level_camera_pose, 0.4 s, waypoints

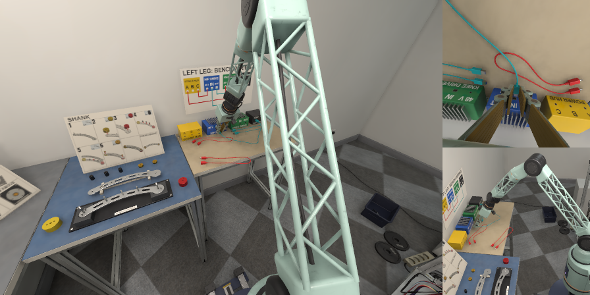R -8 555 970, -22 85 47, -90 0 -43, 16. Base. Camera 614, 0 59 81, 100 0 0
R498639493478585547410500457016 B500500500

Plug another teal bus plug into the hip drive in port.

R498638493478585547410500457000 B499500500
